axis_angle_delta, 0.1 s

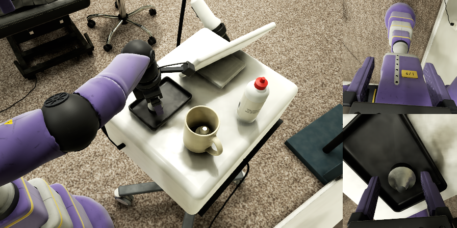R 482 -73 1055, 18 -5 -98, -26 -97 0, 56. L 275 39 1378, 0 0 -100, 0 -100 0, 68. Camera 276 -423 1646, 31 42 -85, 83 -55 3

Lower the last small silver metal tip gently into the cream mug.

right position: 0.0 0.0 -1.1; rotation: 0.21 -0.95 0.23 0.2
left position: 0.0 0.0 0.0; rotation: -0.18 -0.97 -0.15 0.1
